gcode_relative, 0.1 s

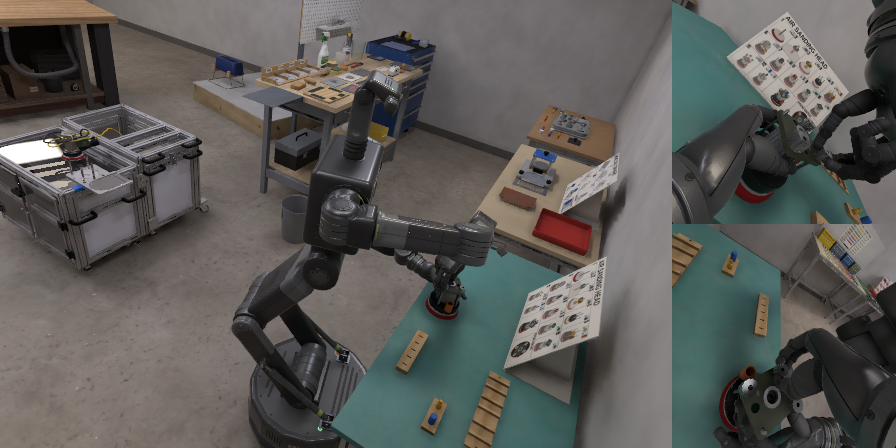R 365 -14 947, 0 -1 -100, -66 -75 1, 13, tips 14 33 124, 23 61 125, 6 61 124, -10 43 56, -22 42 51. L 388 16 895, 33 -94 -9, -94 -33 1, 52, tips 8 -15 127, 28 -85 127, 2 -79 132, -13 -118 118, -30 -109 99. Base. Camera 105 -1127 1840, -9 82 -56, 97 21 14

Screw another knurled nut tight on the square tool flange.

T1 G91 G1 X-0.2 Y-0.5 Z-0.1 A-0.1 B0.0 C-12.0 S0.4
T1 M100 (index) 0.0 -1.3 -0.1
T1 M100 (middle) -0.7 -1.2 -0.3
T2 G91 G1 X0.0 Y0.0 Z0.0 A0.0 B0.0 C0.0 S37.0
